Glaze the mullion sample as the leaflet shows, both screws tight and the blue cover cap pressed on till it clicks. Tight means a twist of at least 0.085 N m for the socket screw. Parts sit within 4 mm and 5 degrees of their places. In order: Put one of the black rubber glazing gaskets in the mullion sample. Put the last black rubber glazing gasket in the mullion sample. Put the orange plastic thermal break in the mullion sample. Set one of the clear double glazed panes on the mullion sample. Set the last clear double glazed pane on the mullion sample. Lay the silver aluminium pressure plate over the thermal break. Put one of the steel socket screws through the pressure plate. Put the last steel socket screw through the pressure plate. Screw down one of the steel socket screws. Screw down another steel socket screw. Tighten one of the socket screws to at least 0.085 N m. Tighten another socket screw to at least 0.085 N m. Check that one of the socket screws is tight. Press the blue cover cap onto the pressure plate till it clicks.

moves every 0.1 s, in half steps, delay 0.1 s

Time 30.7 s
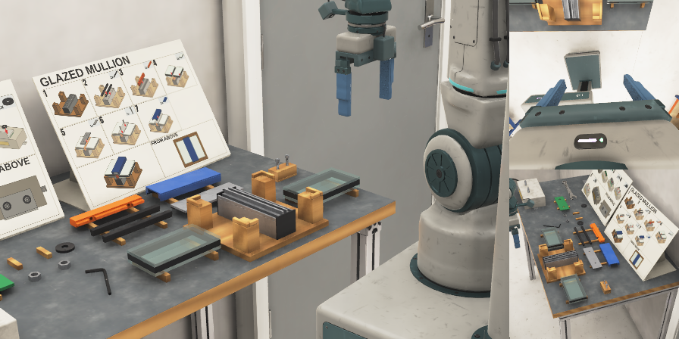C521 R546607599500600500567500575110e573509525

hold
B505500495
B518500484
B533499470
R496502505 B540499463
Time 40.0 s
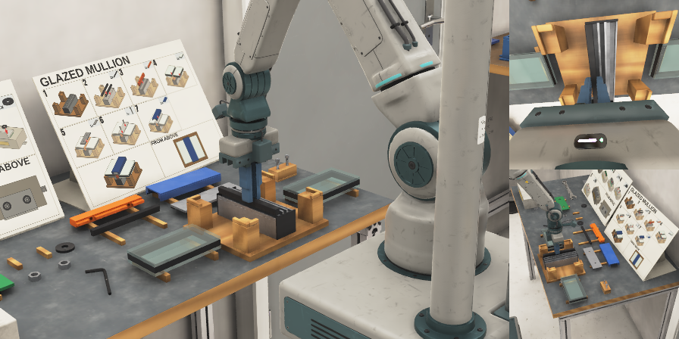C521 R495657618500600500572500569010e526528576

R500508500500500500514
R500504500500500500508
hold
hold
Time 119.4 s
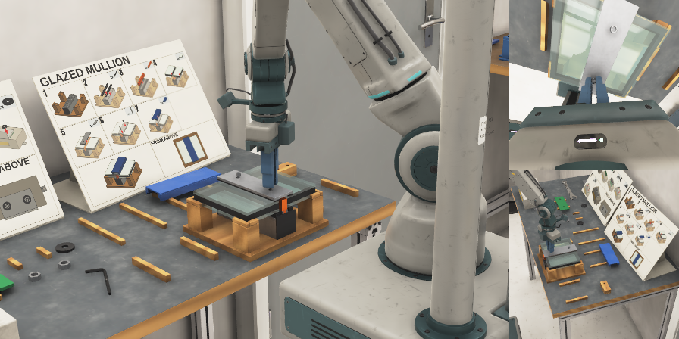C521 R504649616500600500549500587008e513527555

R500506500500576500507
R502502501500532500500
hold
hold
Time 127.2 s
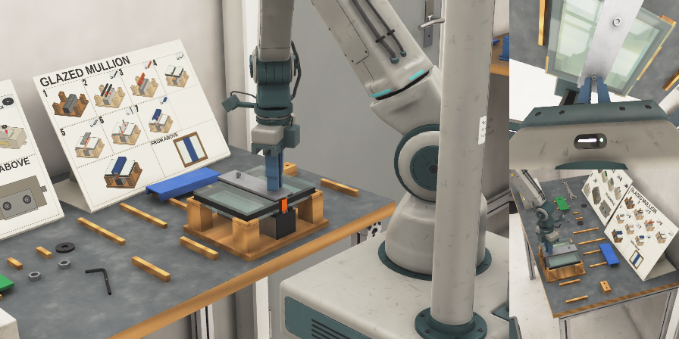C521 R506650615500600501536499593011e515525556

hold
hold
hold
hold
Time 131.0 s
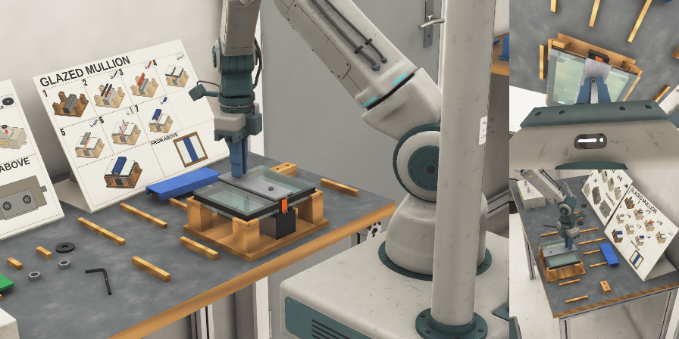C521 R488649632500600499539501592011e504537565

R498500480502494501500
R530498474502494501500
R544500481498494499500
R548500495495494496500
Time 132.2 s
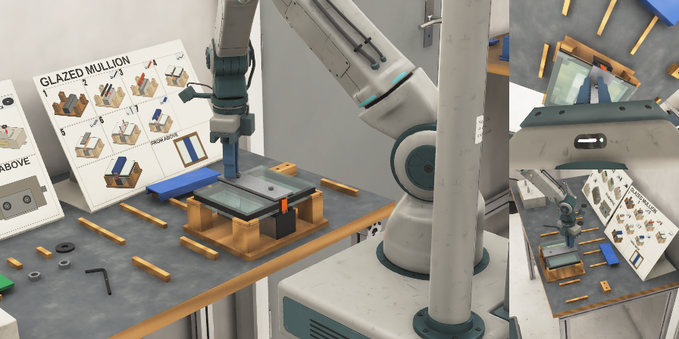C521 R487650632499600502525499597012e505536564

R506502513498494499500
R467502518499494497500
R456500511501494498500
R468498494500494500500
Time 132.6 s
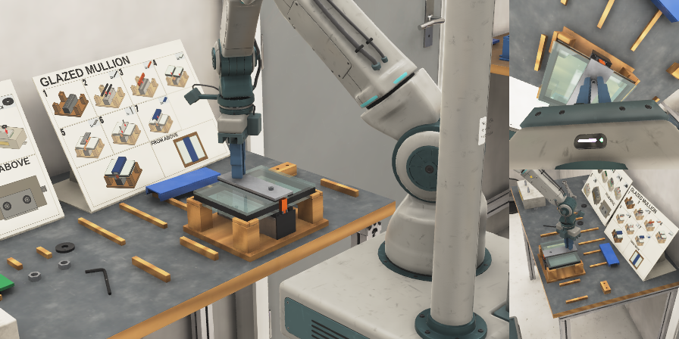C521 R488650632500600499521501598011e505537566

R498498480502494501500
R530498478502494501500
R545498490498494499500
R549498512497496497500
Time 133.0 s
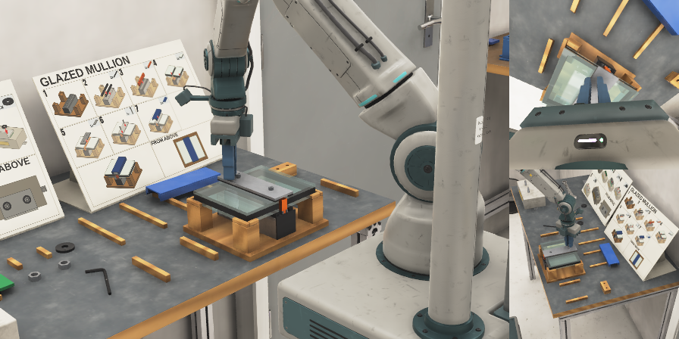C521 R485650630498600501515499599011e505535564

R536498525497498495500
R511500529500498494500
R499502523503498492500
R497504497500496494500
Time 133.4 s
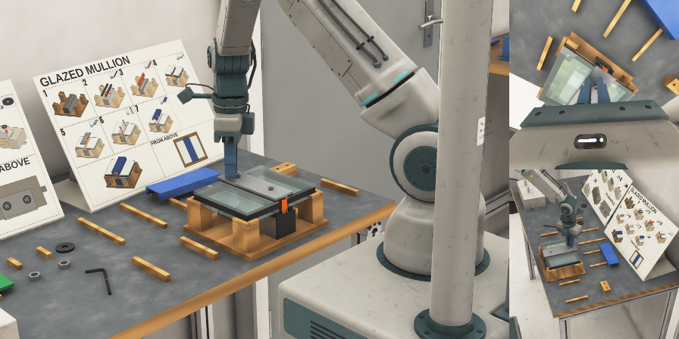C521 R486650633497600499512501599012e507536567

R510504482502494494500
R532504481501492496500e506488487
R540502492501492498500e509490497
R527502507498492499500
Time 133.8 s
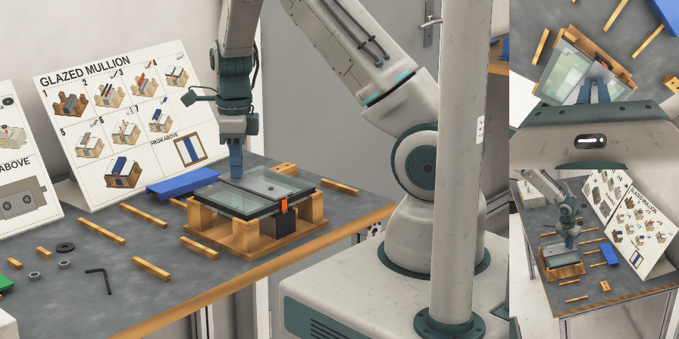C521 R489650632500600501508499600012e507535566

R498500514498494499500
R468500513498494499500
R460500501500494500500
R477498488502494501500
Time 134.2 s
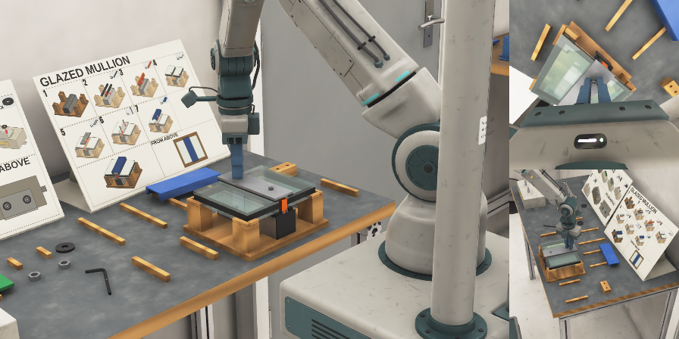C521 R488650632500600499502501600011e506536567

R506498483502494501500
R536498487502494501500
R547500503500494500500
R548500522497496497500
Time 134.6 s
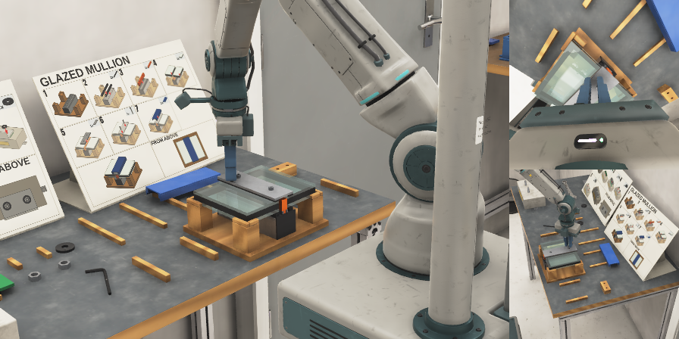C521 R485650629498600501496499600011e507534565

R532500532498498493500
R510500528501498492500
R499502515503498492500
R490500491503496497500
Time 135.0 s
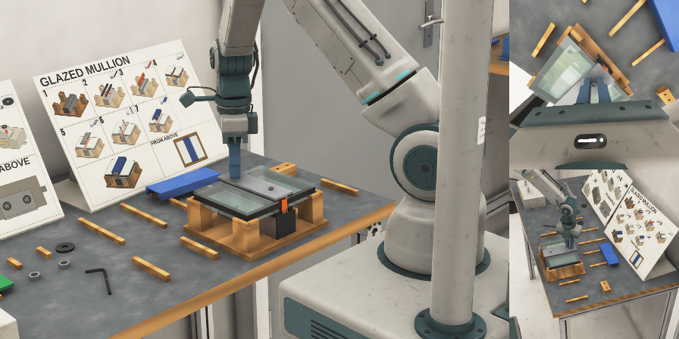C521 R487650632498600498493502600012e508535568

R503500484503494497500e498492480
R530500487501492498500e508488488
R537500495501492498500
R525498508498492499500
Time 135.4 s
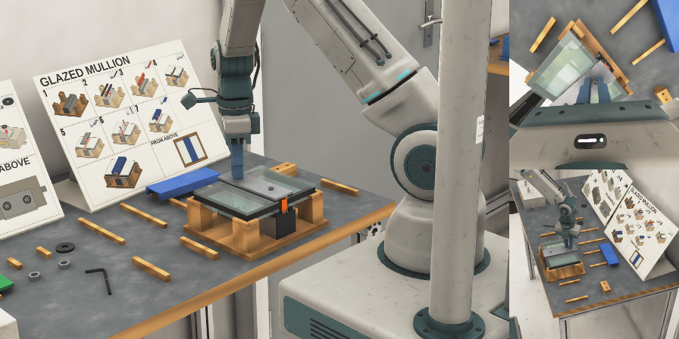C521 R490650632499600501489499599012e508534567

R492498510498492499500
R462502506498494499500
R456502494500494500500
R476502484500494500500
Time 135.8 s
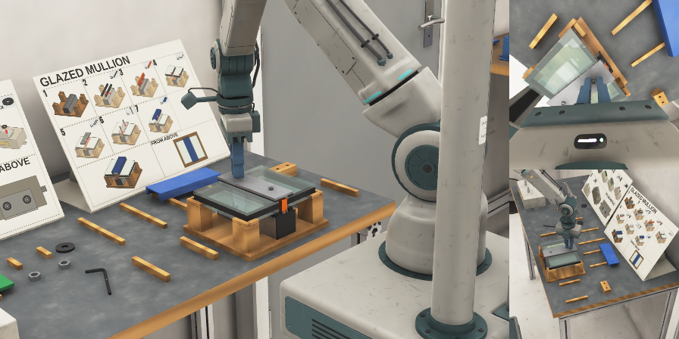C521 R487650632500600499484501599011e508535568

R509500484500494500500
R539494496502494501500
R544494508500494500500
R540494519501496498500
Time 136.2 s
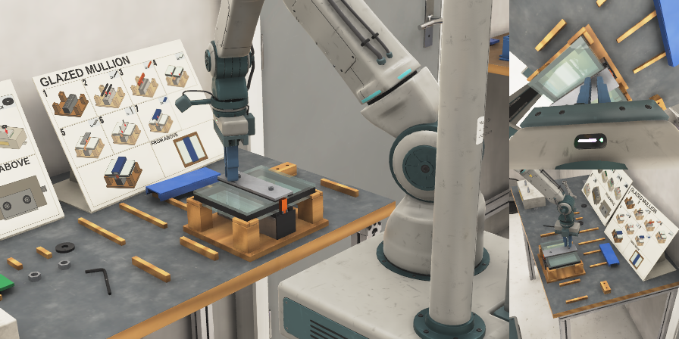C521 R486650629498600500478500597011e509534566

R530492525501498496500
R522488522
R520486521
R522492516
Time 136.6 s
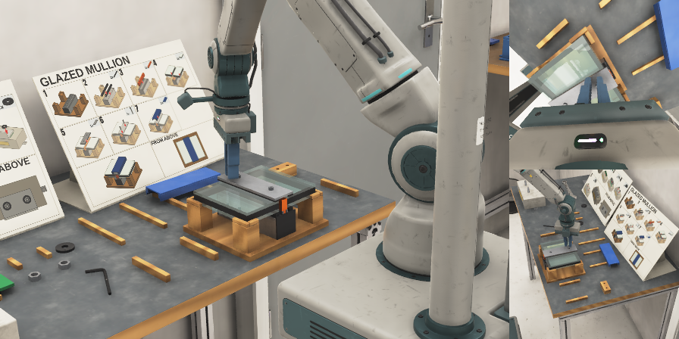C521 R487649631498600499475500597011e511533568

R500498500
R490502492
R492500493
hold
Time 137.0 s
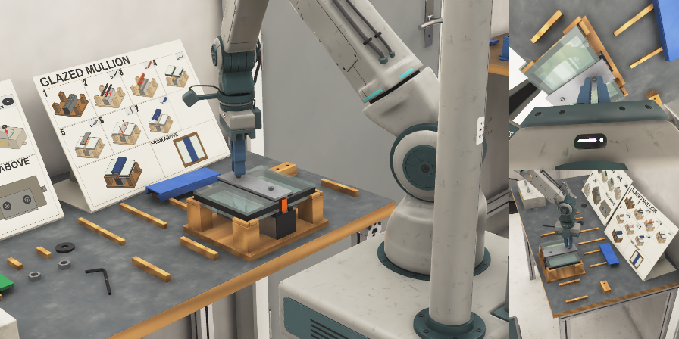C521 R489648632499600500477500597011e511533568

hold
R516496484500492500500
R535494470500484500496e521476482
R553492448500478500500
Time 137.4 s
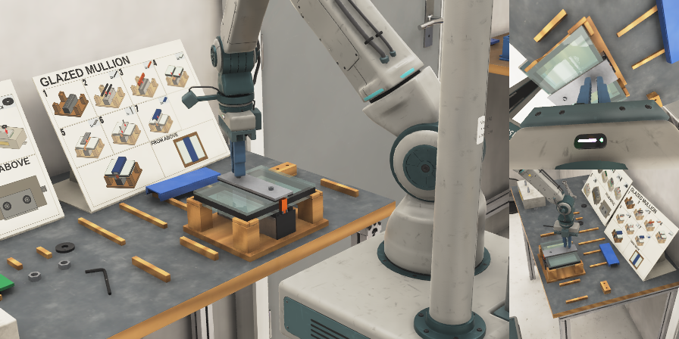C521 R490648629500600500473500596010e511532567

R560494438500476500495
R554498444500478500500
R543502459500484500500
R525504475498488499500
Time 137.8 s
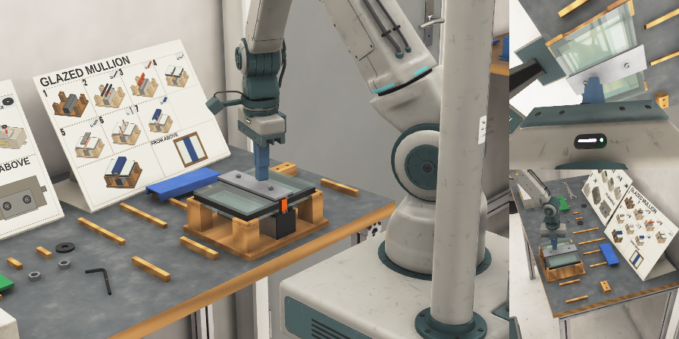C521 R501647618499600500458499591000e519525561

R513506485499492497500
R506504494501494498500
R501504496
hold
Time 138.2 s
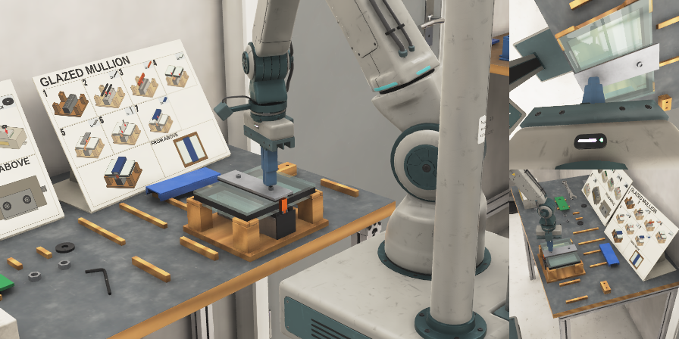C521 R504648615500600500453500588000e522523560

hold
hold
R501504503
R503510503499504502500
R503510503499514502500
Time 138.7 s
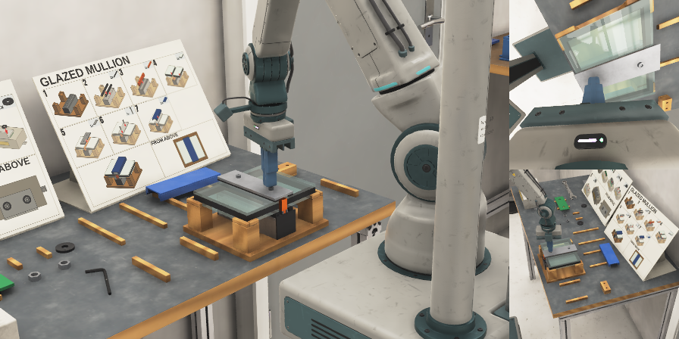C521 R504649615500600500454500589000e522523560

R504508501500526500500
R502510501498546499500
R502514501498564499500e469516492
R501520498498586499500
